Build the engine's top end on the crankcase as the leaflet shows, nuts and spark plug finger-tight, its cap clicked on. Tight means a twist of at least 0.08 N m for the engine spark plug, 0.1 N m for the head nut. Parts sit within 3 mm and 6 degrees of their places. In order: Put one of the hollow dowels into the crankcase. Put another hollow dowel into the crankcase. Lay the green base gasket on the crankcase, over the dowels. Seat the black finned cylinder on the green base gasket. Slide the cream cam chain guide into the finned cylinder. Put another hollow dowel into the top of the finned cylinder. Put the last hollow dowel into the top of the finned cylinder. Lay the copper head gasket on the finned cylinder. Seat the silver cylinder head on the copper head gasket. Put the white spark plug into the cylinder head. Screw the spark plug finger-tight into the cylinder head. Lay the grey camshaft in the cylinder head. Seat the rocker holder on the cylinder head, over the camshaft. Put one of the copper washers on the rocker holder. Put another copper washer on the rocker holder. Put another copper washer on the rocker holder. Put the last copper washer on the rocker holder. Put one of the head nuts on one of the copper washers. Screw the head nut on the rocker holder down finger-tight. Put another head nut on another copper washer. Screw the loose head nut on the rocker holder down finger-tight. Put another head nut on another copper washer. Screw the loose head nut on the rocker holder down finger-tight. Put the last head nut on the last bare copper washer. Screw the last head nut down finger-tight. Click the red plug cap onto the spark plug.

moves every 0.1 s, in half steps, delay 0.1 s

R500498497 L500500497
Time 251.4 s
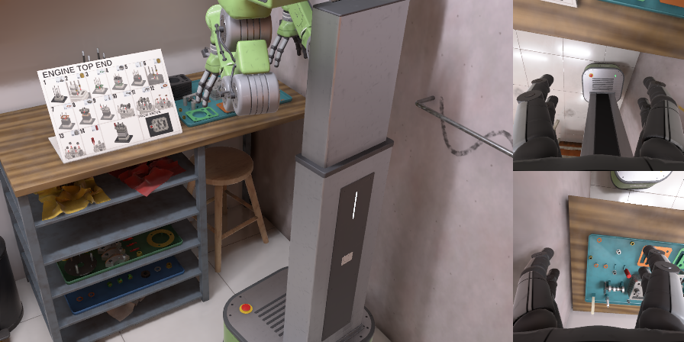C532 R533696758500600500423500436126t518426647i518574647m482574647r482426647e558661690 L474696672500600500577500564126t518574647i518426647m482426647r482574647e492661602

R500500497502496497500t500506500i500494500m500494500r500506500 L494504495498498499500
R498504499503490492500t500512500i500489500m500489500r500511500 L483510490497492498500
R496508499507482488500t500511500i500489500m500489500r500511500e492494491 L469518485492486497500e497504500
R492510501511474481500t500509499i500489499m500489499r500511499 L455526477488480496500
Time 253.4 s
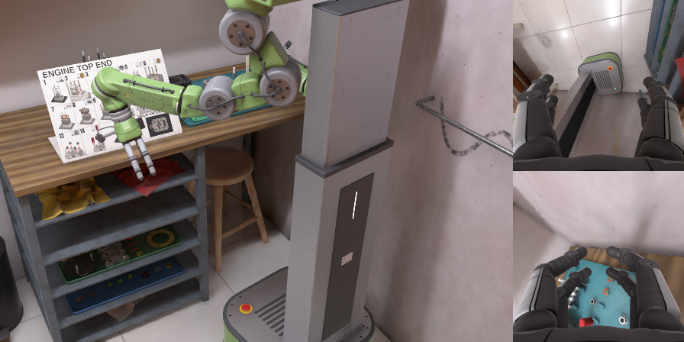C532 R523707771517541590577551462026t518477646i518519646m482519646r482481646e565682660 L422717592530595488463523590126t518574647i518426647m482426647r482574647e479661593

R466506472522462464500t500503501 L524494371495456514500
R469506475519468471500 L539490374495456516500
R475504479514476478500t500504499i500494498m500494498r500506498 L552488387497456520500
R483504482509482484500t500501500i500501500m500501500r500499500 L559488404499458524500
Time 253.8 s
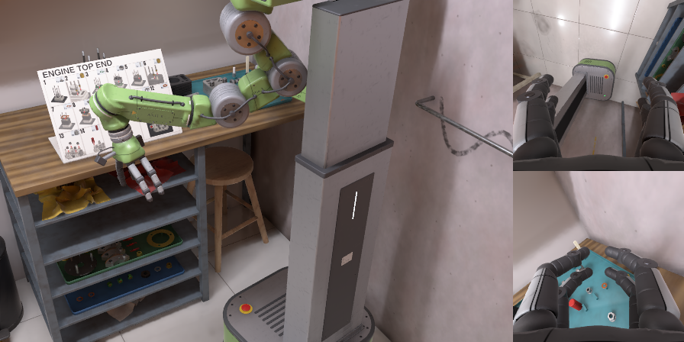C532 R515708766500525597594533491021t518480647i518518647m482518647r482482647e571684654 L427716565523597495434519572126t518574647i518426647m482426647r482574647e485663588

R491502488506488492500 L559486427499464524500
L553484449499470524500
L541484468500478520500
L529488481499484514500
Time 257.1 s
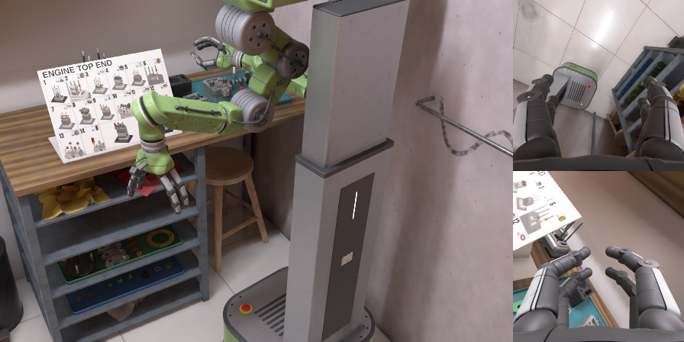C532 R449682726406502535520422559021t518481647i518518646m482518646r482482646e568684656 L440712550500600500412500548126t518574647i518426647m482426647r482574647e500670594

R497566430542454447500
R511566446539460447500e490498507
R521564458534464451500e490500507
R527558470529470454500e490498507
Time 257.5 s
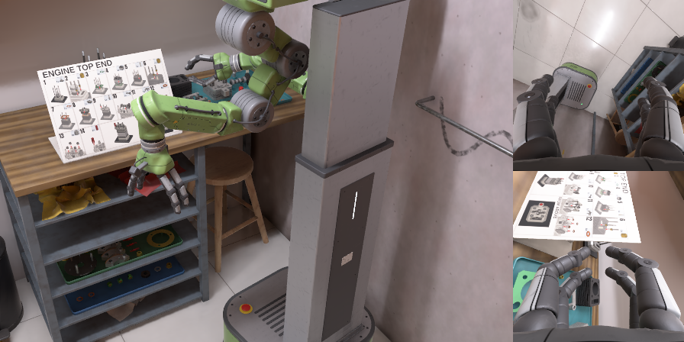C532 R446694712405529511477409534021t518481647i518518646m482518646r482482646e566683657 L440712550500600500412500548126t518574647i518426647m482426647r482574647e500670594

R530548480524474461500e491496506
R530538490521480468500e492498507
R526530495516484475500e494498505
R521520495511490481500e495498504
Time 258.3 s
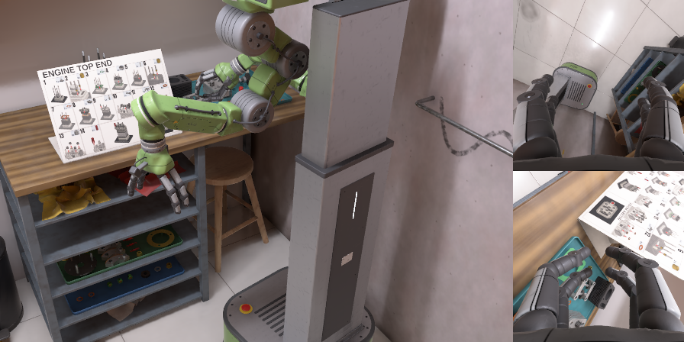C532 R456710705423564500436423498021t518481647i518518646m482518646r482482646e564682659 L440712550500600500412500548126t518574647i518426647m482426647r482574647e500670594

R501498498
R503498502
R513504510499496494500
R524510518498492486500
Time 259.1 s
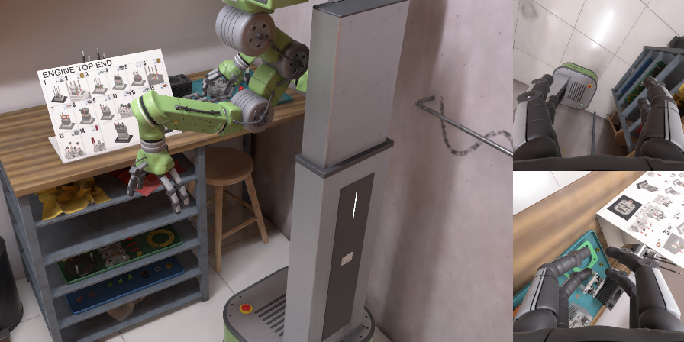C532 R464714711435575493425434492021t518481647i518518646m482518646r482482646e560680664 L440712550500600500412500548126t518574647i518426647m482426647r482574647e500670594

R591524572488466449500
R594526577486462445500
R596522576486462442500
R596518571488462442500
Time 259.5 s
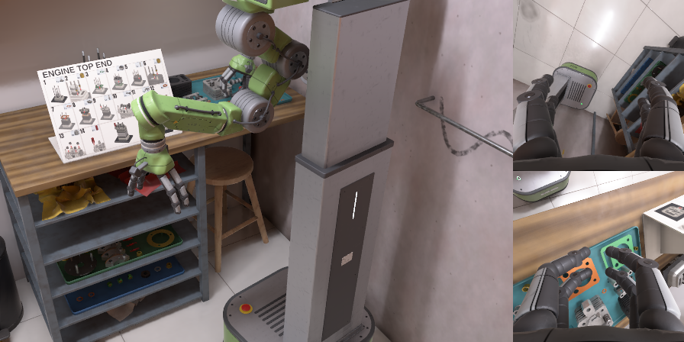C532 R482720725467591475411461476021t518481647i518518646m482518646r482482646e550671680 L440712550500600500412500548126t518574647i518426647m482426647r482574647e500670594

R592510561492466447500
R583506549495472456500
R565512533497480468500e477468541
R546520522498486479500e484480528
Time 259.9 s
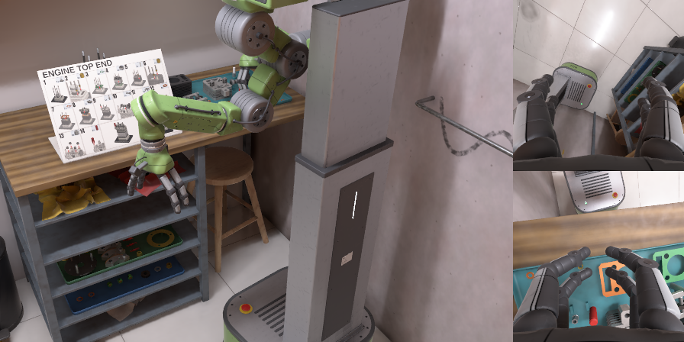C532 R502723738509593465410492456021t518481647i518518646m482518646r482482646e541660696 L440712550500600500412500548126t518574647i518426647m482426647r482574647e500670594

R524528511500492487500
R510532503
R501526498
R500518500502500501500
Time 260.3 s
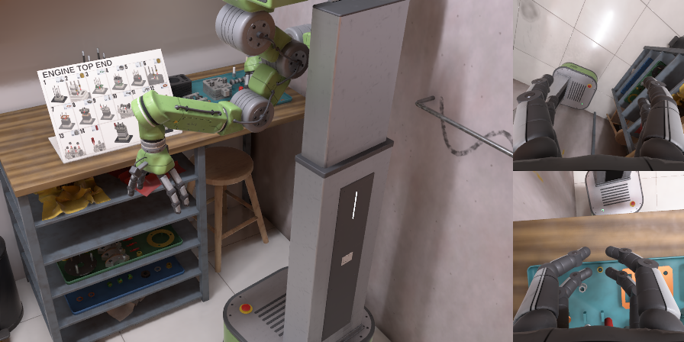C532 R509728741521591464413500451021t518481647i518518646m482518646r482482646e539658701 L440712550500600500412500548126t518574647i518426647m482426647r482574647e500670594

hold
hold
hold
hold
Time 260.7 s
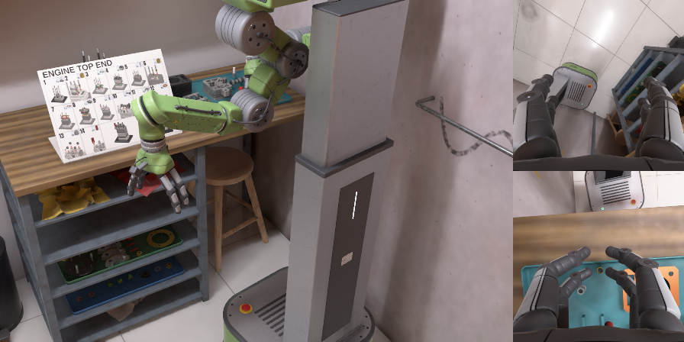C532 R509731741520591465413500451021t518481647i518518646m482518646r482482646e539660701 L440712550500600500412500548126t518574647i518426647m482426647r482574647e500670594

hold
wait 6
R501498496
hold
hold
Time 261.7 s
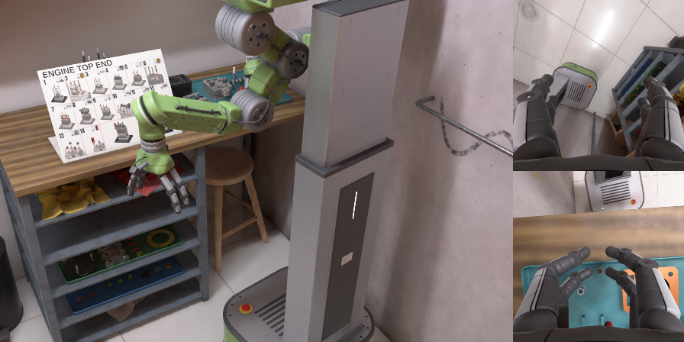C532 R509731741520591465413500451021t518481647i518518646m482518646r482482646e539660700 L440712550500600500412500548126t518574647i518426647m482426647r482574647e500670594

hold
R498508499
R497518500
R497522500
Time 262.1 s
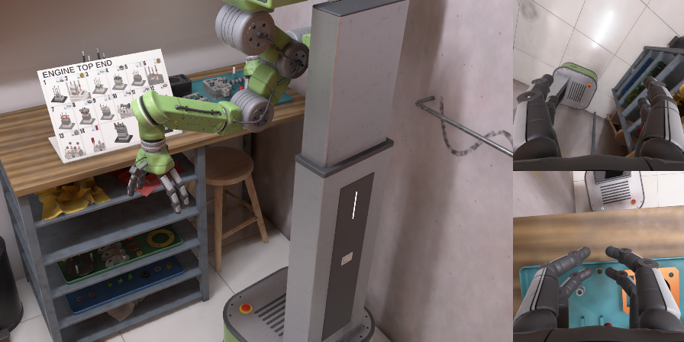C532 R508732741521591465413500450021t518481647i518518646m482518646r482482646e539660700 L440712550500600500412500548126t518574647i518426647m482426647r482574647e500670594

R500520500
R501514498
R501510498
hold
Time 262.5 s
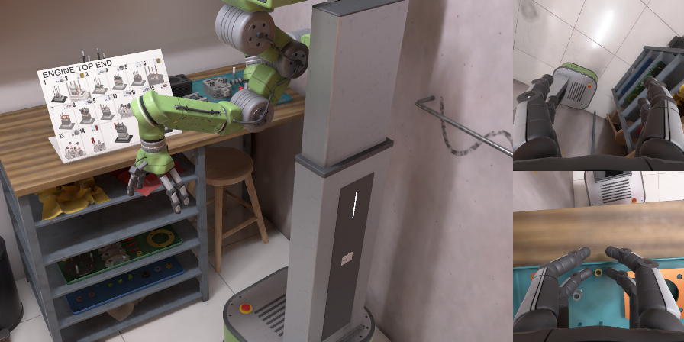C532 R508736741520591465413500450021t518481647i518518646m482518646r482482646e538662701 L440712550500600500412500548126t518574647i518426647m482426647r482574647e500670594

hold
hold
Rt500503500i500498500m500498500r500502500
Rt500505500i500496500m500496500r500504500
Rt500505500i500496500
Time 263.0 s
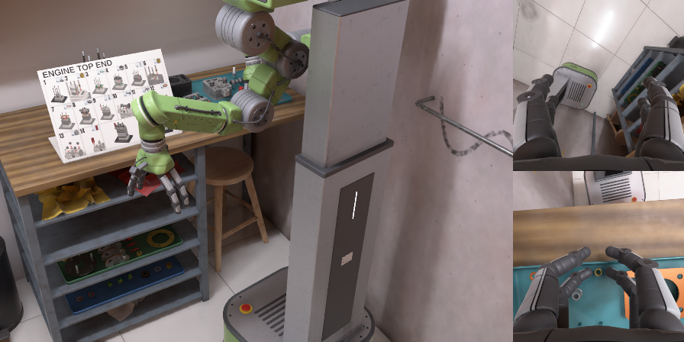C532 R508736741520591465413500451019t518483647i518518646m482517646r482482646e538662701 L440712550500600500412500548126t518574647i518426647m482426647r482574647e500670594

Rt500505500i500495500m500496500r500504500
Rt500505500i500495500m500496500r500504500
Rt500505500i500495500m500496500r500504500
Rt500505500i500495500m500496500r500504500
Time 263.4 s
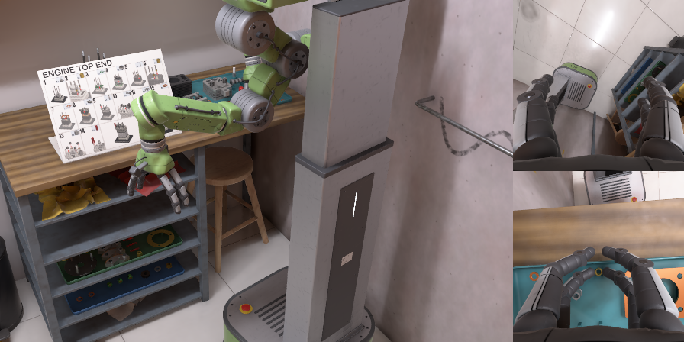C532 R508736741520591465413500451007t518489647i518512646m482513646r482486646e538662701 L440712550500600500412500548126t518574647i518426647m482426647r482574647e500670594

Rt500505500i500495500m500501500r500499500
Rt500505500i500495500m500501500r500499500
Rt500501500i500497500m500499500r500501500
Rt500503498i500495497m500494498r500506498
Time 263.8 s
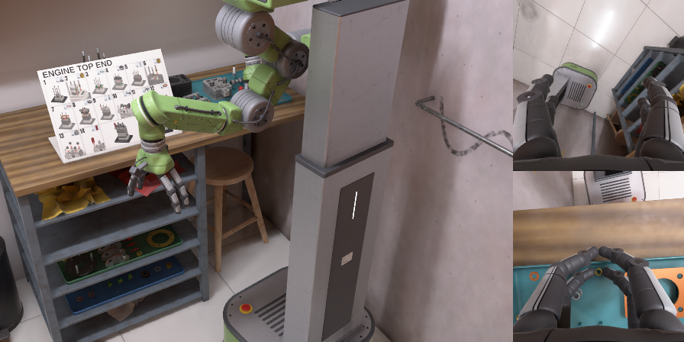C532 R508736741520591465413500451000t518494647i518508647m482513646r482487646e538662701 L440712550500600500412500548126t518574647i518426647m482426647r482574647e500670594

Ri500494497m500493498r500508498
Rt500505498i500494497m500492498
Rr500508498
R502500497
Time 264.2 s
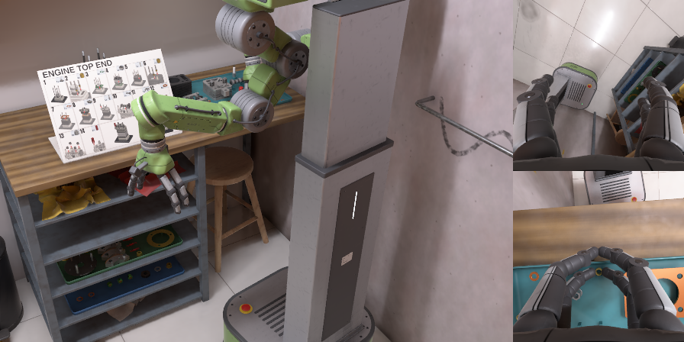C532 R508736741520591465413500451000t518494646i518507646m482512646r482488646e538662701 L440712550500600500412500548126t518574647i518426647m482426647r482574647e500670594

R502494497t500504498
R502488497
R503478500
R504476498
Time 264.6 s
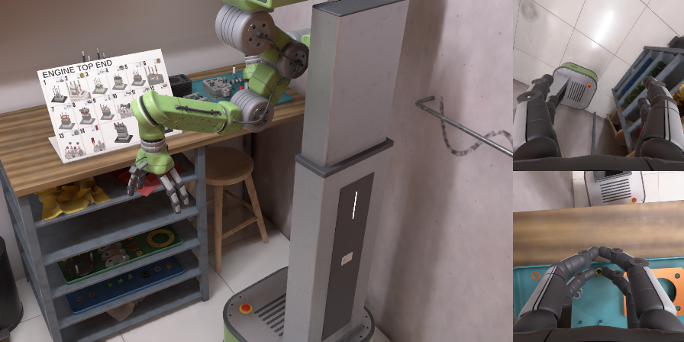C532 R508735741520591465413500450000t518495646i518507646m482512647r482488647e538662701 L440712550500600500412500548126t518574647i518426647m482426647r482574647e500670594

R501482498
hold
hold
hold
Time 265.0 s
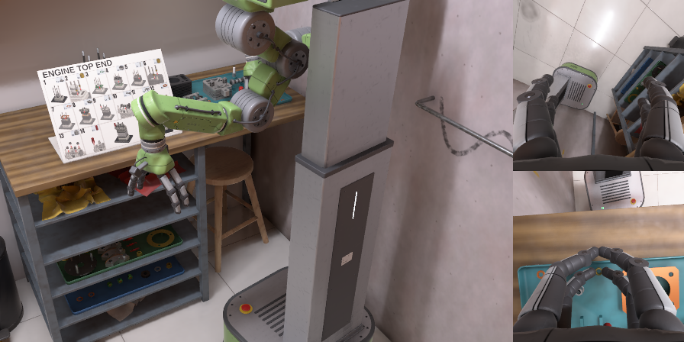C532 R508732741520591465413500450000t518495646i518507646m482512647r482488647e538660701 L440712550500600500412500548126t518574647i518426647m482426647r482574647e500670594

R496492489500496500500
R488484476500492500500
R480476460500488500500
R475470447500484500500
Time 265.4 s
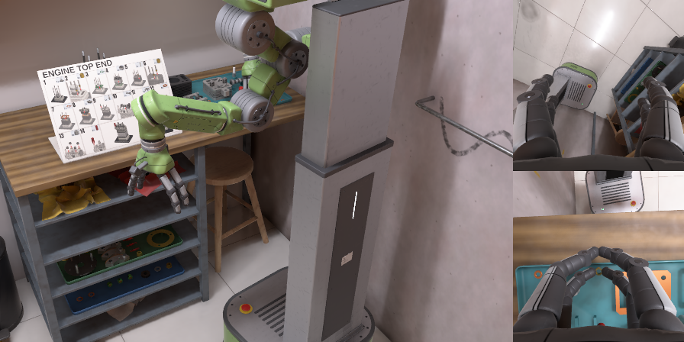C532 R506730738522591466415500447000t518495646i518507646m482512647r482488647e538660699 L440712550500600500412500548126t518574647i518426647m482426647r482574647e500670594

R474466428500482500500
R476464412498478499500
R477462406498476499500
R480462410498478499500
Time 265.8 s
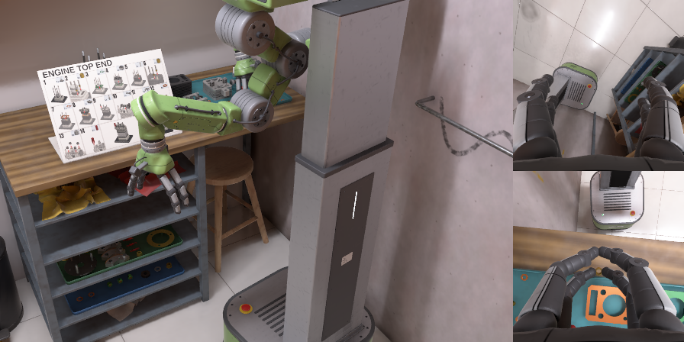C532 R501723722526592470424501435000t518495646i518507646m482512647r482488647e538657688 L440712550500600500412500548126t518574647i518426647m482426647r482574647e500670594

R482466420498480499500
R486470435497484500500
R489478454496488499500
R493484470496492499500
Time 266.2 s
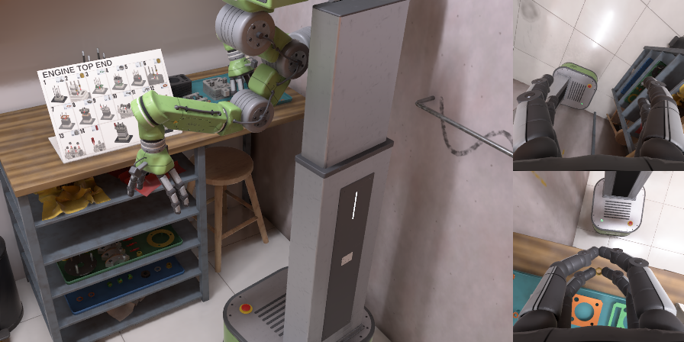C532 R497716707530592474433501426000t518495646i518507646m482512647r482488647e540653678 L440712550500600500412500548126t518574647i518426647m482426647r482574647e500670594

R499492484
R502496494500498500500
hold
hold
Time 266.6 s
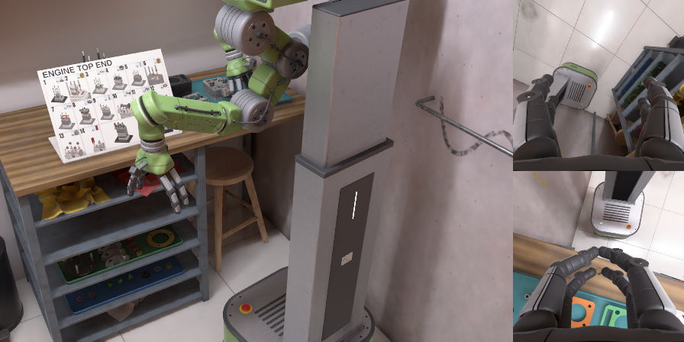C532 R496714704531591474436500423000t518495646i518507646m482512647r482488647e539651676 L440712550500600500412500548126t518574647i518426647m482426647r482574647e500670594

hold
hold
B502501505
B505502514
B508503524
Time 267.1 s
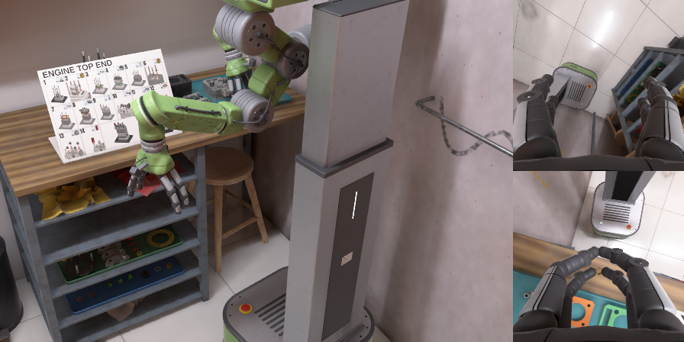C532 R495714704531591474436500423000t518495646i518507646m482512647r482488647e539651676 L441712549500600500412500547126t518574647i518426647m482426647r482574647e500670594

B511504534
B515505543
B518506552
B520508560
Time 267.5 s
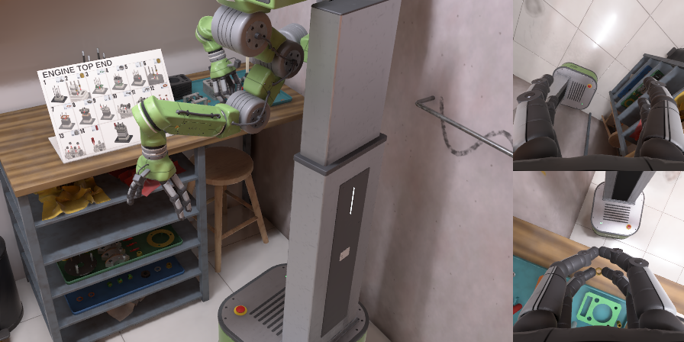C532 R480714701534591478445500416000t518495646i518507646m482512647r482488647e528651677 L443712541500600500407500537126t518574647i518426647m482426647r482574647e497670592

B522509567
B524510572
B525510576
B526511580
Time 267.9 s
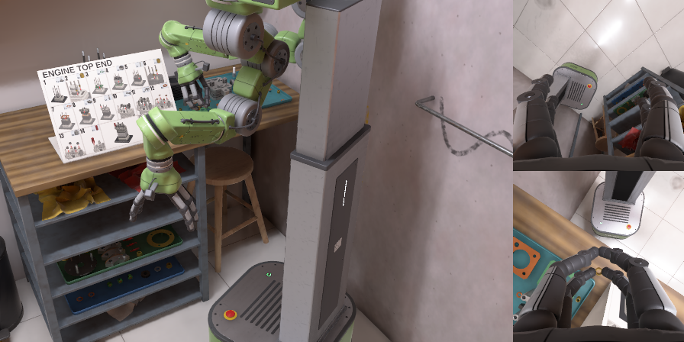C532 R453714690538591485463500407000t518495646i518507646m482512647r482488647e506651677 L448712526500600500402500518126t518574647i518426647m482426647r482574647e492670587

B527511582
B527512583
B527512582
B527511580
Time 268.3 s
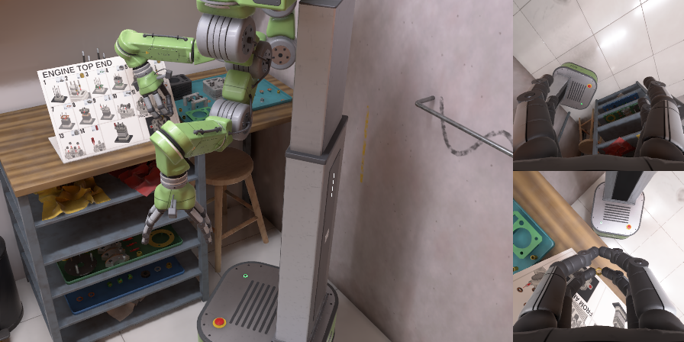C532 R424715670540591495486500401000t518495646i518507646m482512647r482488647e479651671 L460712510500600500400500493126t518574647i518426647m482426647r482574647e487670580

B526510577
B524510573
B522509567
B520508560
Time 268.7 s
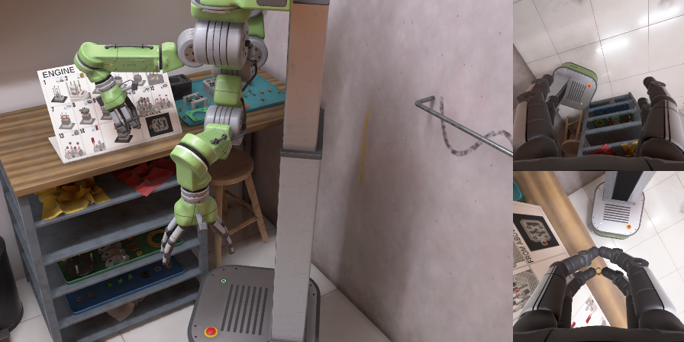C532 R403715647541591504509500400000t518495646i518507646m482512647r482488647e456651659 L472712498500600500404500472126t518574647i518426647m482426647r482574647e484670572

B517506552
B514505544
B512504535
B509503525
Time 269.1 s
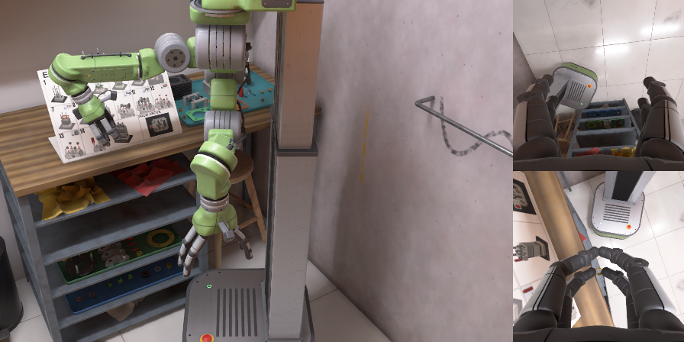C532 R392714629539591510523501403000t518495646i518507646m482512647r482488647e441651648 L483712492500600500409500458126t518574647i518426647m482426647r482574647e483670567

B505502515
hold
hold
hold
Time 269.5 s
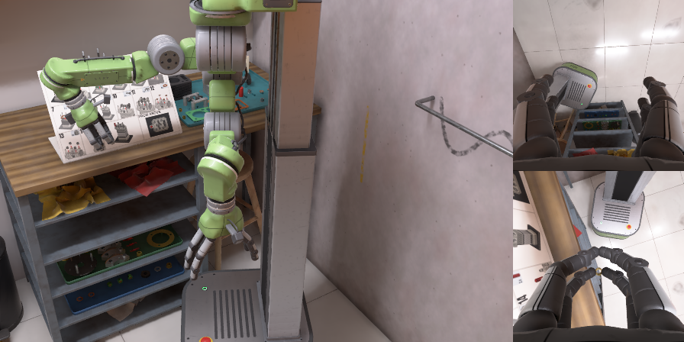C532 R389715624539591511527501404000t518495646i518507646m482512647r482488647e437651644 L485712490500600500411500454126t518574647i518426647m482426647r482574647e483670565

hold
hold
hold
hold
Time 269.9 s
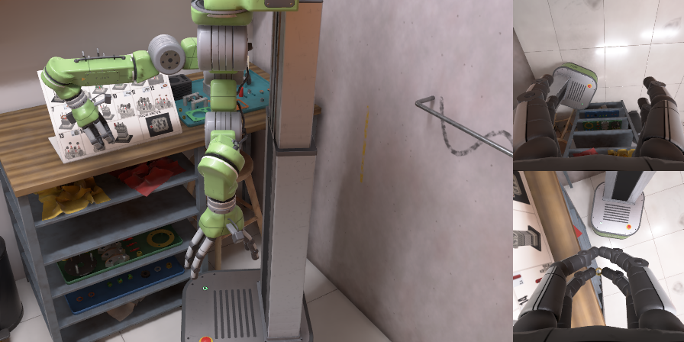C532 R389714624539591511527500404000t518495646i518507646m482512647r482488647e437651644 L485712491500600500411500454126t518574647i518426647m482426647r482574647e483670565

hold
hold
R490492504496498502500
R476484507490494506500
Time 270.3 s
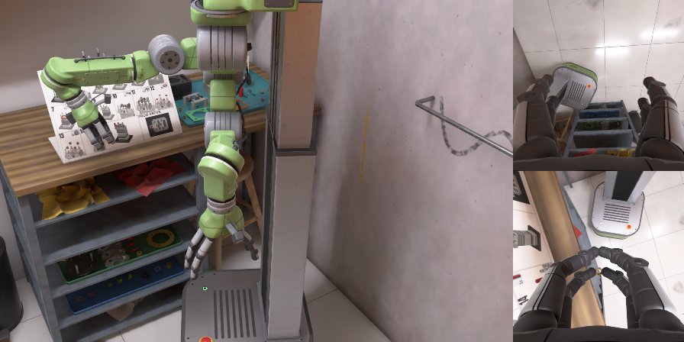C532 R389714624539591511527500404000t518495646i518507646m482512647r482488647e437651644 L486712491500600500411500454126t518574647i518426647m482426647r482574647e483670565

R460474510484490509500
R447468514479486513500
R433458521477482517500
R421454527477478521500e469490517
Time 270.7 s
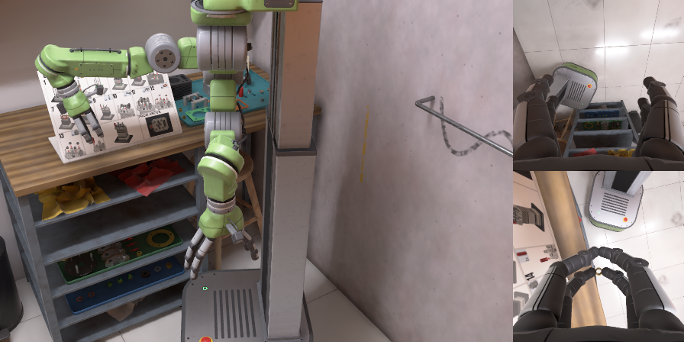C532 R381710625533594504533492406000t518495646i518507646m482512647r482488647e434651645 L485712491500600500411500454126t518574647i518426647m482426647r482574647e483670565

R407452532477476525500e463486519
R399456536481474529500
R394464538487474530500
R394470540493474530500
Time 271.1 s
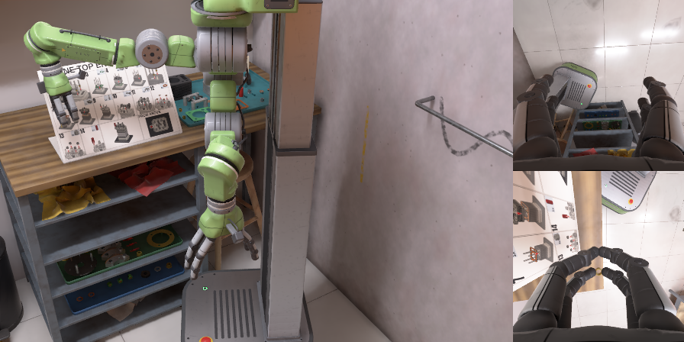C532 R358700632515599492554485417000t518495646i518507646m482512647r482488647e426649649 L485712491500600500411500454126t518574647i518426647m482426647r482574647e483670565

R392478542499474528500
R394482546503474526500
R396486552509476524500
R400488558513478523500
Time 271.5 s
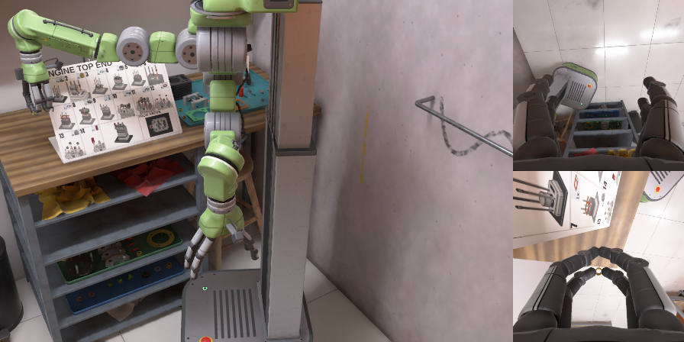C532 R335695642500600492570495429000t518495646i518507646m482512647r482488647e412648652 L485712491500600500411500454126t518574647i518426647m482426647r482574647e483670565

R405488570519478517500
R417486581524480513500
R436482594526484507500
R458480604526486501500
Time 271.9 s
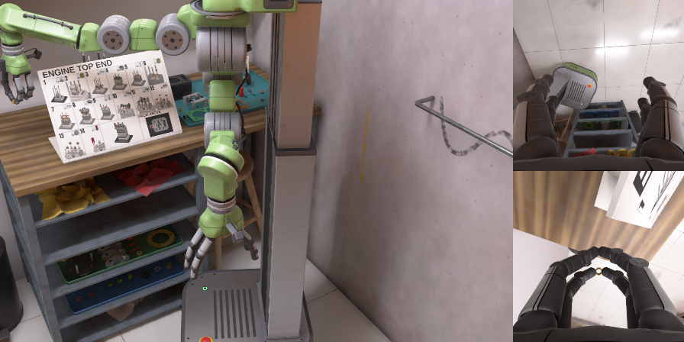C532 R315693657491599505580510441000t518495646i518507646m482512647r482488647e399641655 L485712491500600500411500454126t518574647i518426647m482426647r482574647e483670565

R484478613524492495500
R505478616522498491500
R524478615521504487500
R538476614517508485500
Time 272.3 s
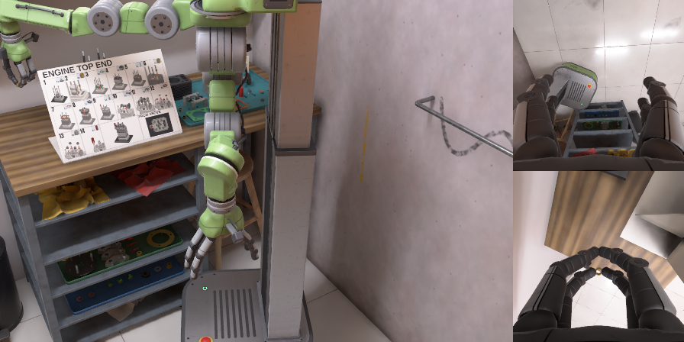C532 R312689682496598520584514447000t518495646i518507646m482512647r482488647e392630662 L485712491500600500411500454126t518574647i518426647m482426647r482574647e483670565

R548476608513510482500
R554478606511512482500
R560478602509514484500e506490544
R566478601507514484500e512498547
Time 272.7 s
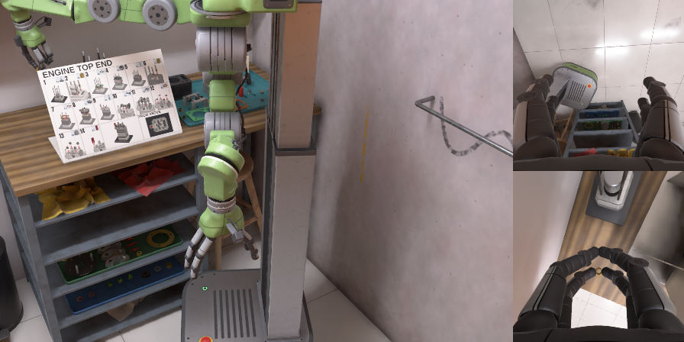C532 R322684705510595528581509442000t518495646i518507646m482512647r482488647e392623672 L485712491500600500411500454126t518574647i518426647m482426647r482574647e483670565

R570478597507516484500e512498547
R572478593505516484500
R569484583502512488500
R563486573502510490500
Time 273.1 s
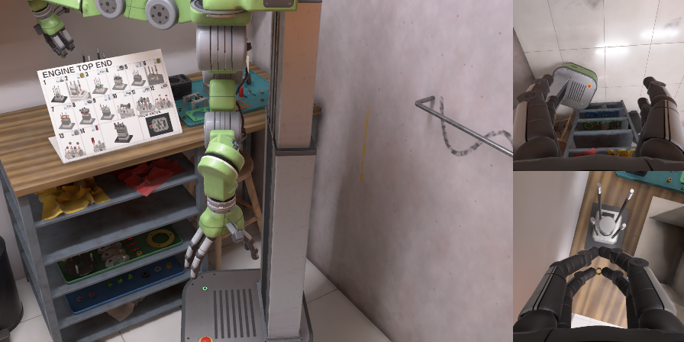C532 R337680726523593529575502433000t518495646i518507646m482512647r482488647e395623682 L485712491500600500411500454126t518574647i518426647m482426647r482574647e483670565

R558492560
R550494548502504496500
R546498540
R541498538
